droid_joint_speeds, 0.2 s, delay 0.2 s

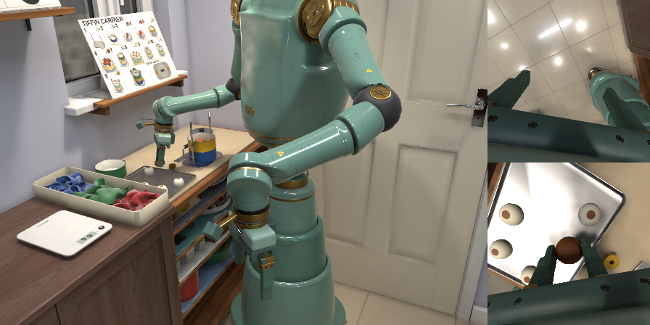R joints -4 22 -1 94 46 -91 37, 361 -356 857, 21 -2 -98, -11 -99 0, 38. L joints 20 62 -30 78 93 -91 30, 383 524 959, 0 0 -100, 0 -100 0, 110. Torso joints 508. Base. Camera 660 1142 1489, -36 -84 -40, -91 41 -3

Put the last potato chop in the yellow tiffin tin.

[-0.05, 0.03, 0.03, 0.07, 0.04, -0.03, 0.00, 0.69, 0.00, 0.00, 0.00, 0.00, 0.00, 0.00, 0.00, 0.00, 0.000, 0.000, 0.000, 0.00]
